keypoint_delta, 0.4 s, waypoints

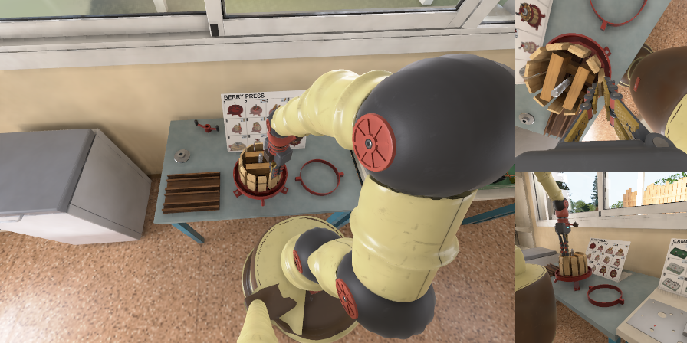R 67 716 386, 0 100 0, 56 0 -83, 10. Base. Camera 1707, 0 88 47, 100 0 0

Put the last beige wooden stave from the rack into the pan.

R499501503505499491494499507 B500500500
